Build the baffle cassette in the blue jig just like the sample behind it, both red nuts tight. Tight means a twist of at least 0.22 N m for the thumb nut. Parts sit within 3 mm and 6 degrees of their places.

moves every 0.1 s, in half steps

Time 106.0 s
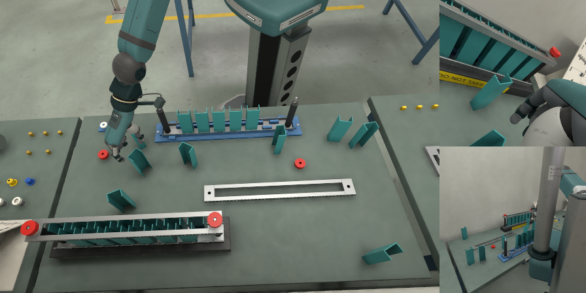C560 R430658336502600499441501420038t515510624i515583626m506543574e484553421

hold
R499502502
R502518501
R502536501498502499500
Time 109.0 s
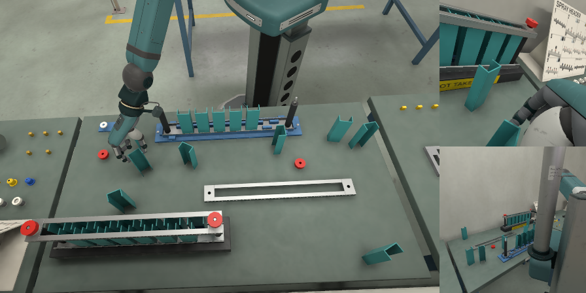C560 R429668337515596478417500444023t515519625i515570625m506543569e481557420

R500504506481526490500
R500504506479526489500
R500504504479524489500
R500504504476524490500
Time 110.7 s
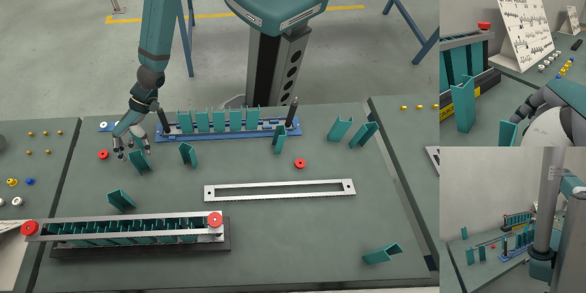C560 R429668338516582446404500472036t515511625i515581626m506543574e480557420

R500476500
R500470500
R501474503
R500484500500500500500
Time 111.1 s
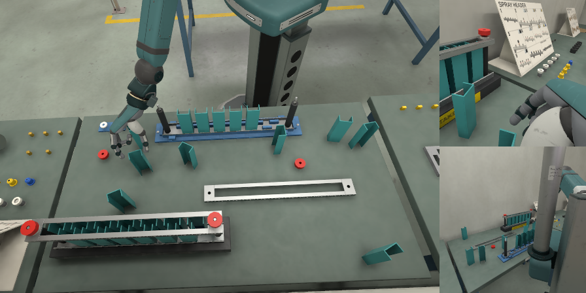C560 R429663338516582446404500472036t515511625i515581626m506543574e482554422

hold
hold
hold
R500498500511490505500t500507500i500494500
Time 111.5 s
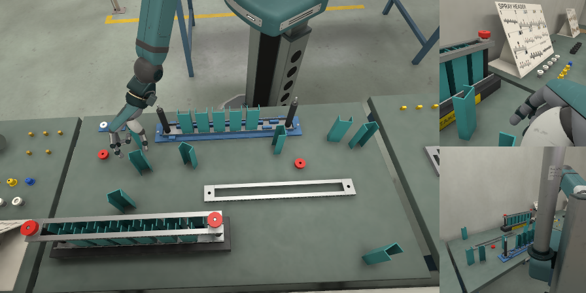C560 R429662337516582445404500472036t515511625i515581626m506543574e482553422

R501496498522480509500t500513500i500488500
R499494497526476511500i500488500
R499494497525474513500t500512500i500487500
R501494498525474513500t500510500i500493500
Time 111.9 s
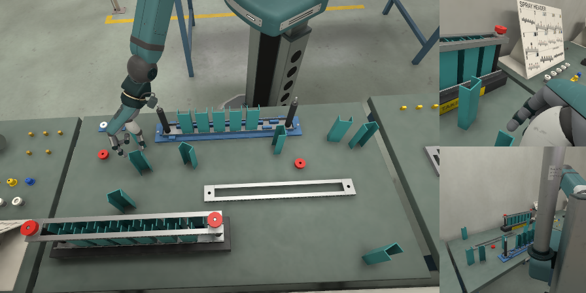C560 R429662338516591462409499458017t515524625i515569626m506543574e482553422

R502494496522472514500t500505500i500494500
R502494496520472515500t500501499i500496499
R502496496520472515500t501504499i501494499m500500499
R501496498519470517500t500502500i500499500m500500501
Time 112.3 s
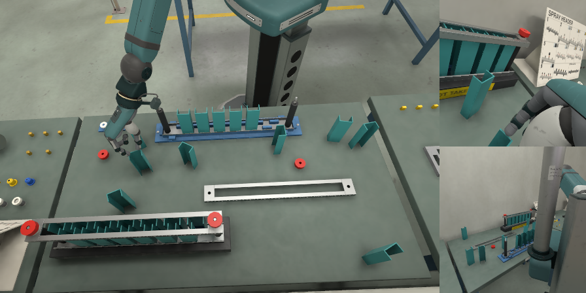C560 R429661338512597479420497440008t515529624i515562625m506543574e483553422

R503496499516470518500
R503494499516470518500m500500501
R504494500515470517500i500501500
R503496499514470519500
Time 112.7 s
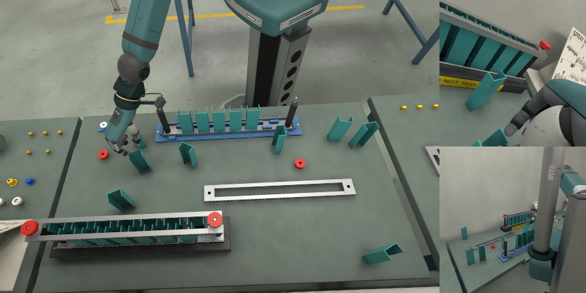C560 R429660338502600493435496424007t515531625i515562626m506543574e483553422

R504498500513470521500
R504498500511470520500
R504496502510470522500
R504496502510470524500
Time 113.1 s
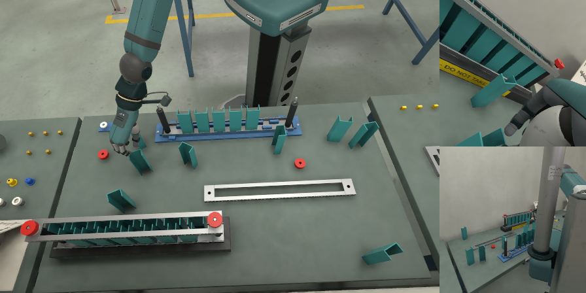C560 R430660338490600500452495413007t515531625i515562626m506543574e484552421

R504496502508470523500
R504496502507472525500
R506498502507472525500
R506498502504472526500
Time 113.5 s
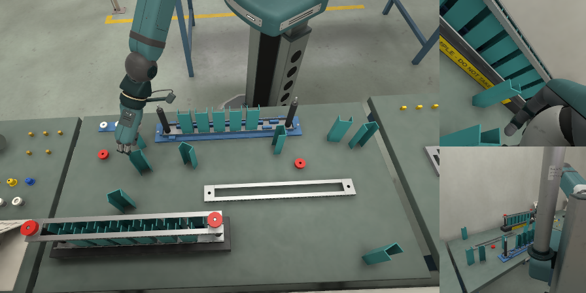C560 R430659339471596501475494403007t515531625i515562626m506543574e486550422

R506500502504474526500
R504500502502484516500
hold
R497498501499500502500
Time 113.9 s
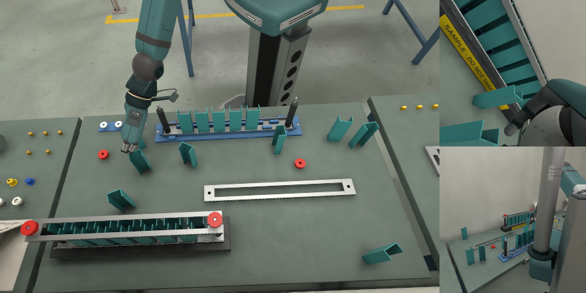C560 R430658339459591499487493401007t515531625i515562626m506543574e486550422

hold
R500500500500500500500
hold
hold
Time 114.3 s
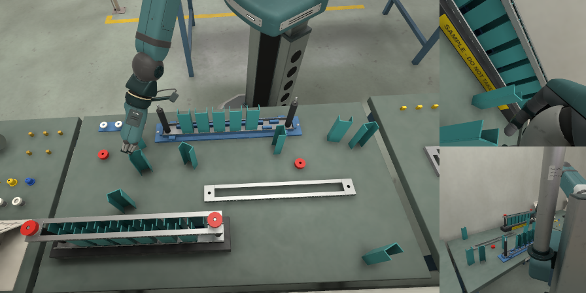C560 R430658339459591499488493401007t515531625i515562626m506543574e486550422

R499518502
R499536502
R499546502
R500540500
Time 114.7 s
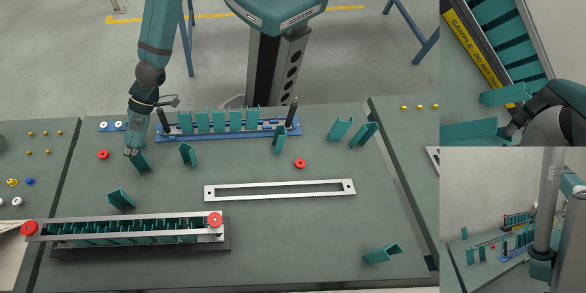C560 R430665339459591499487493401007t515531625i515562626m506543574e485553420

R500524500
R500508500
hold
Rt500506500i500495500
hold
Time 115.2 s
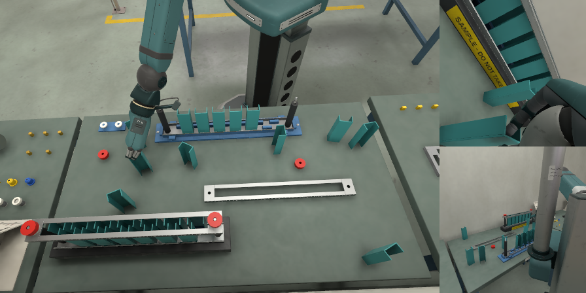C560 R430667339459591499487493401006t515532625i515562626m506543574e484555419

Rt500506500i500494500
Rt500506500i501494500
Rt500506500i501494500
Ri501495499
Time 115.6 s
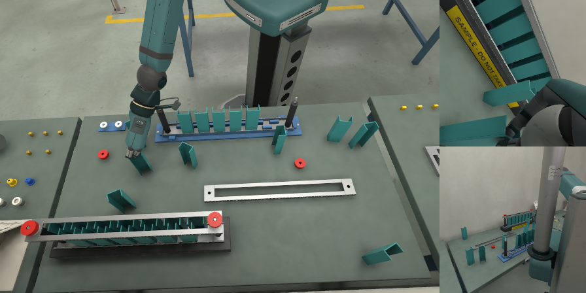C560 R430667339459591499487493401000t515539625i516555626m506543574e485555419

Rt501504498i501495498m500500498
Rm500500497
Rt501507498i501494499m500500497
Rm500500497
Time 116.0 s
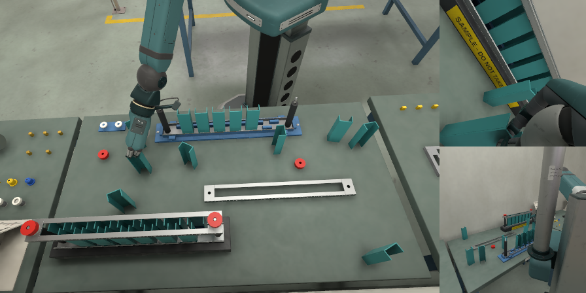C560 R430667339459591499487493401000t516540624i517554626m506543572e484555419

Rt500506499m500500497
hold
hold
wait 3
R500496500
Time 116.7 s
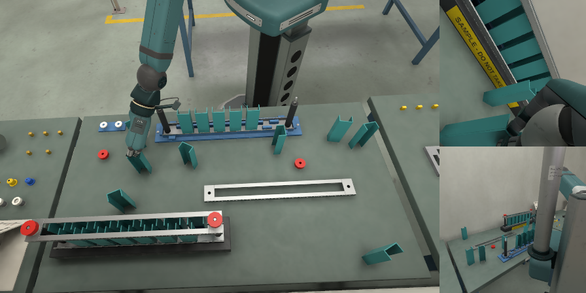C560 R430667339459591499487493401000t515540625i517553626m506543569e485555419

R500476500
R500450500
R500420500
R500402500
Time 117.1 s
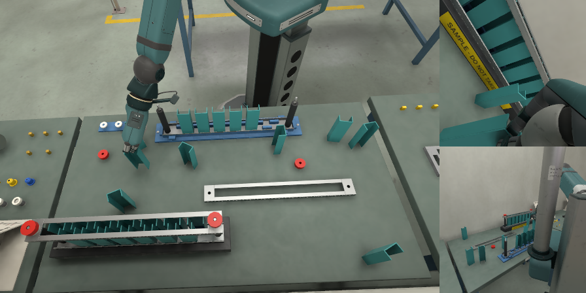C560 R430658339459591498487493401000t515540625i517553626m506543569e486549422

R499396502
R499400502
R499418502
R500440500
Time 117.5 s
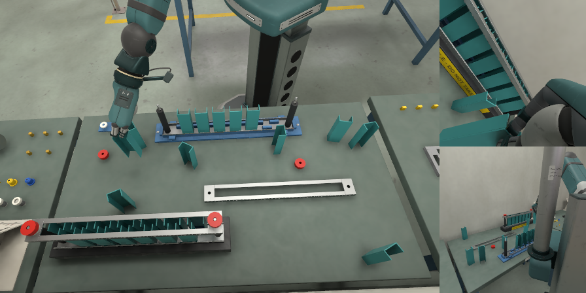C560 R430638339459591498487493401000t515540625i517553626m506543569e491539428

R498468499
R498488499
hold
hold
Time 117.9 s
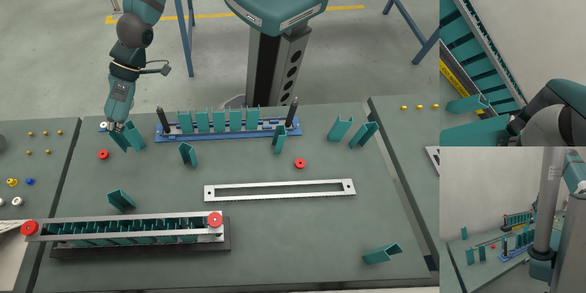C560 R430634339459591499487493401000t515540625i517553626m506543569e492537430

R503478503t501508497i500494498m500500499
R506460507t502510496i501493497m500501498
R516452513m500500497
R523462523t502510497m500500497
